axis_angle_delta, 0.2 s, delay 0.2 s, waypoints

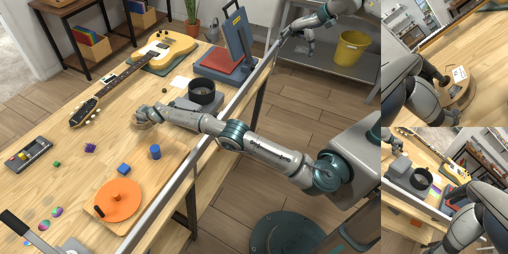R 433 0 1278, 0 0 -100, 94 33 0, 93, tips 15 -10 122, 24 103 119, 6 105 123, -8 32 79, -18 32 70. L 767 499 905, 25 -5 -97, -91 -35 -22, 33, tips 15 -11 122, 15 -83 123, 6 -36 87, -9 -31 78, -18 -32 70. Camera -66 728 1782, 58 -32 -75, -53 -85 -4

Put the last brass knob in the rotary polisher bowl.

right position: 0.0 0.0 -0.1; thumb: 0.0 0.0 0.0; index: 0.0 0.0 0.0; middle: 0.0 0.0 0.0; ring: 0.0 0.0 0.0; little: 0.0 0.0 0.0
left position: 0.0 0.0 -0.3; rotation: -0.53 -0.22 0.82 0.9; gripper: 3.3; thumb: 0.0 0.0 0.0; index: 0.1 0.0 0.0; middle: -0.1 0.0 0.0; ring: 0.0 0.0 0.0; little: 0.0 0.0 0.1
